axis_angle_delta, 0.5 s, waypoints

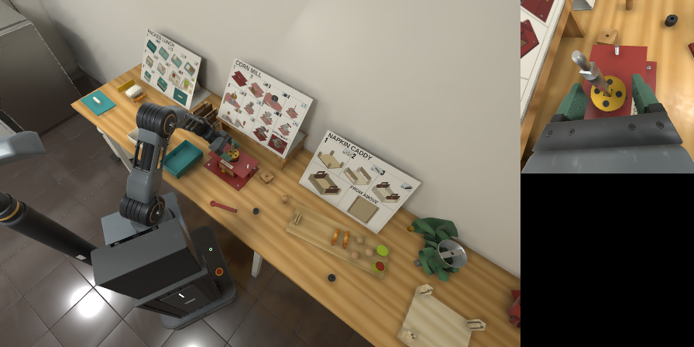R 249 -415 112, -61 -56 -57, -67 74 0, 72. Base. Camera -450 -164 1121, 45 -27 -85, -43 -90 5

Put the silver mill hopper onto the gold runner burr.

position: 2.6 2.5 5.8; rotation: -0.56 -0.64 -0.52 1.1; gripper: 4.5
base: 0.0 0.0 0.0
